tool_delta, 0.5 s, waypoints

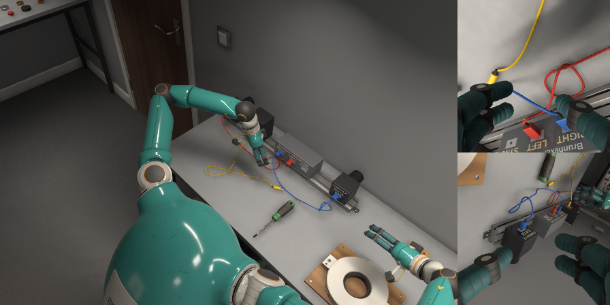R 437 980 537, -39 47 80, -65 -75 13, 40, tips 0 -29 145, 12 28 147, -12 28 147. L 130 1062 919, 31 95 -5, -7 8 99, 39, tips 0 29 146, 12 -28 147, -12 -27 146. Base. Camera 1165, 0 75 66, 100 0 0

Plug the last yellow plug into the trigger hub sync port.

R500500500500500500499t500500500i500500500m500500500 L482391556453512550499t500501500i500500500m500500500 B500500500
